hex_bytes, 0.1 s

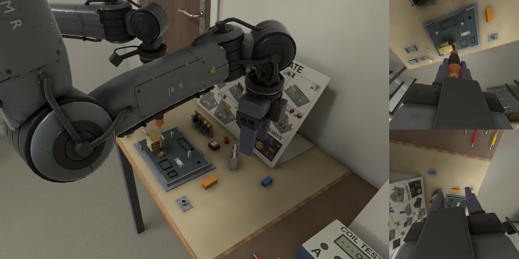R 125 397 450, 0 100 0, -61 0 -79, 52. L -99 418 630, 0 100 -1, 8 -1 -100, 28. Base. Camera 630, 0 63 78, 100 0 0

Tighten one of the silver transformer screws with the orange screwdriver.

8008008008008008007337F68067F880D80B5C9FFF800800800
